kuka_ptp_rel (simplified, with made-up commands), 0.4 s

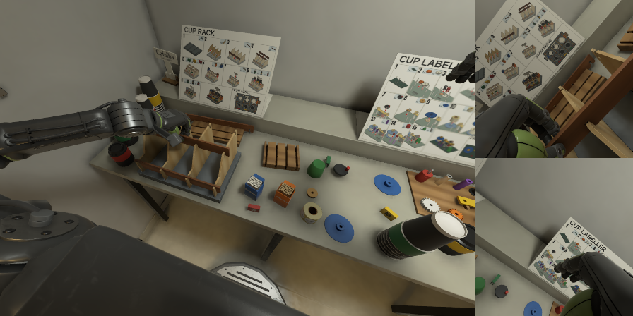R joints 93 46 -46 105 -109 112 -134, 475 -240 433, 0 0 -100, 100 0 0, 96, tips 15 -12 123, 21 106 124, 4 106 125, -13 107 122, -28 104 102. L joints 39 87 -49 130 43 -53 47, 431 346 164, 16 12 -98, -98 15 -14, 0, tips 16 -41 122, 22 -56 125, 4 -55 124, -13 -53 122, -28 -54 109. Torso joints 418. Base. Head 20 52. Camera 93 27 600, 58 21 -79, 34 -94 0

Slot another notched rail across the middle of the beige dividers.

L: PTP_REL {A1 -0.42, A2 -0.26, A3 -0.29, A4 -0.23, A5 -0.81, A6 0.33, A7 0.35}
